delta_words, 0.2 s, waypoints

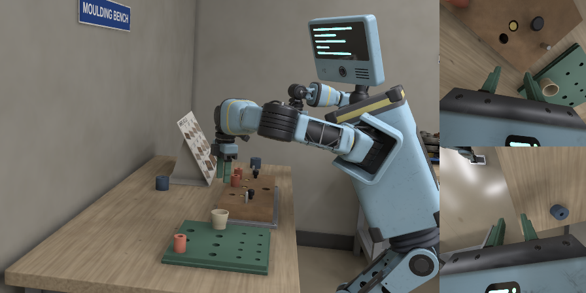R 367 348 2126, 1 100 0, -98 1 20, 33. L 34 401 1505, 0 100 1, 37 1 -93, 49. Base. Camera 519, 1 19 98, 100 -6 0

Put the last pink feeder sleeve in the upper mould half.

R right 0 L left 16 near 53 tipaway 0
